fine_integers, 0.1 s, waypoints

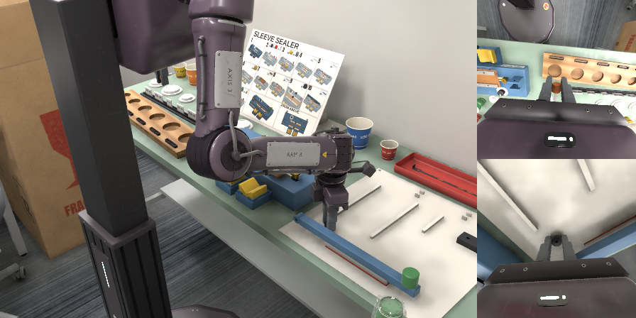R 284 -305 16, 0 0 -100, -55 -83 1, 21. L 248 294 241, 0 0 -100, 5 100 0, 17. Base. Camera -479 -870 779, 56 65 -52, 73 -68 -6
28448,-30533,1596,30040,-9011,-42,2064,24849,29368,24079,-850,-31368,61,1667,0,0,0

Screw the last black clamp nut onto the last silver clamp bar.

28454,-30537,2695,30050,-9018,-22,0,24852,29380,24080,-691,-31429,7,2,-4,20,1
